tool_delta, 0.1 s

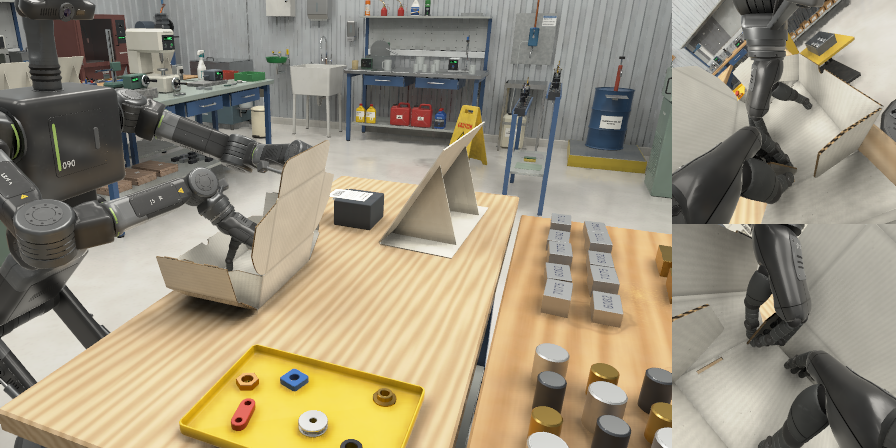R -179 523 1075, 4 100 0, 99 -4 -11, 96, tips 15 -12 122, 22 106 124, 4 107 126, -13 107 122, -28 103 103. L -119 505 1157, 1 100 -1, 29 0 96, 0, tips 15 -40 123, 21 -52 125, 5 -52 125, -12 -53 120, -28 -51 109. Base. Camera 538, 0 36 93, 100 -1 0

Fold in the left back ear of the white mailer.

R499497516504500501493t503506501i500500501m499493502r500500500l500501499 L500502505499501499501t508474488i499518490m500507497r500501500l500502499 B500500500
